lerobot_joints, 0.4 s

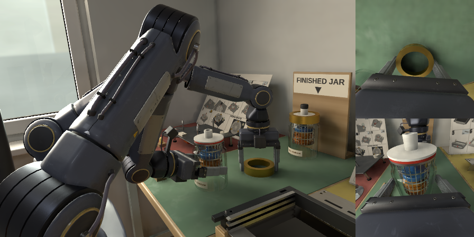R joints -34 59 13 128 -137 85 -25, 450 37 66, 96 8 -27, 9 -100 0, 110. L joints -24 68 -13 50 -7 69 76, 622 25 15, 0 0 -100, 82 -57 0, 91. Torso joints 455. Camera 104 -551 368, 40 89 -23, 90 -42 -9
{"right_j1.pos": -34.4, "right_j2.pos": 58.5, "right_j3.pos": 13.0, "right_j4.pos": 128.1, "right_j5.pos": -136.5, "right_j6.pos": 85.3, "right_j7.pos": -25.1, "right_grip.pos": 100, "left_j1.pos": -23.6, "left_j2.pos": 67.5, "left_j3.pos": -13.4, "left_j4.pos": 49.9, "left_j5.pos": -7.1, "left_j6.pos": 69.4, "left_j7.pos": 75.6, "left_grip.pos": 83, "t1.pos": 455.2}

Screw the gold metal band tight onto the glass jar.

{"right_j1.pos": -34.4, "right_j2.pos": 58.6, "right_j3.pos": 12.9, "right_j4.pos": 128.0, "right_j5.pos": -136.6, "right_j6.pos": 85.3, "right_j7.pos": -25.0, "right_grip.pos": 78, "left_j1.pos": -23.6, "left_j2.pos": 67.6, "left_j3.pos": -13.4, "left_j4.pos": 49.8, "left_j5.pos": -7.1, "left_j6.pos": 69.5, "left_j7.pos": 75.6, "left_grip.pos": 73, "t1.pos": 455.2}
